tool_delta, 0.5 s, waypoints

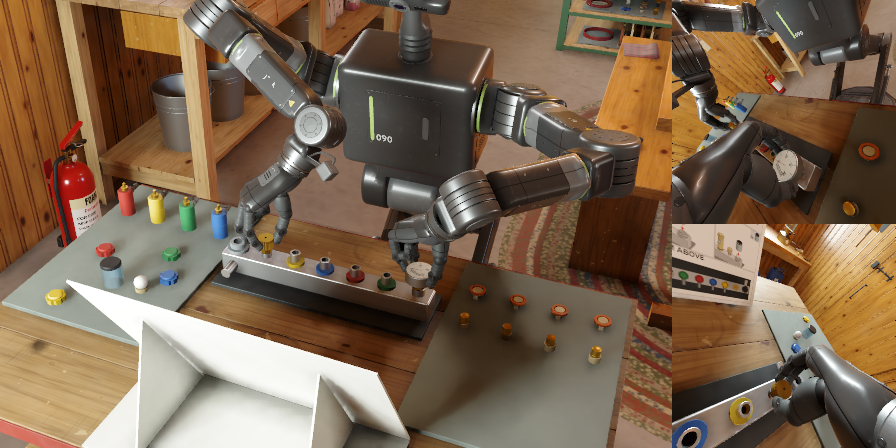R -121 812 1165, 0 100 -1, -95 -1 -30, 18, tips 14 30 124, 24 62 125, 6 65 125, -10 43 56, -22 42 51. L 138 801 1058, -1 100 0, 56 1 -83, 40, tips 13 -20 124, 25 -75 125, 6 -76 126, -10 -43 56, -22 -42 51. Base. Camera 896, 0 56 83, 100 0 0

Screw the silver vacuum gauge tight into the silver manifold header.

R500502500500499564485t505522492i498492497m499489496r500500500l501500500 L499500500500501500485t502477494i497513497m500514495r500500500l500500500 B500500500
